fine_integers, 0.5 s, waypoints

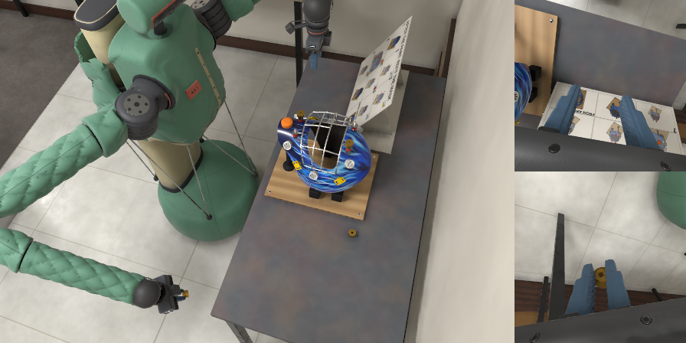R 345 -623 626, 13 31 -94, -66 74 15, 14. L 505 196 1000, 0 0 -100, -13 99 0, 48. Base. Camera 881 -822 2044, -30 44 -85, 90 43 -10
34466,-62345,62624,-10010,27125,3641,1397,50478,19613,99985,-1973,31342,-20,4800,0,0,0

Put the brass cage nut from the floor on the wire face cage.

34466,-62354,74762,-10008,27124,3640,0,50488,19595,112132,-1972,31337,-31,4799,-1,4,0
